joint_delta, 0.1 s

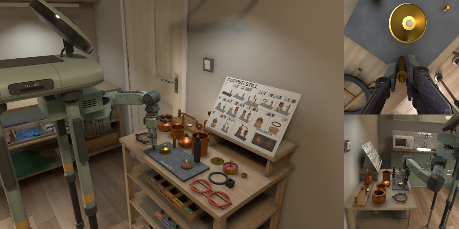R joints -72 88 78 141 -97 -99 162, 528 14 67, 1 0 -100, -78 -63 0, 13. Torso joints 621. Base. Camera -121 -1011 715, 56 74 -38, 80 -61 0

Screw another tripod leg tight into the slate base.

R505497499500500493554496
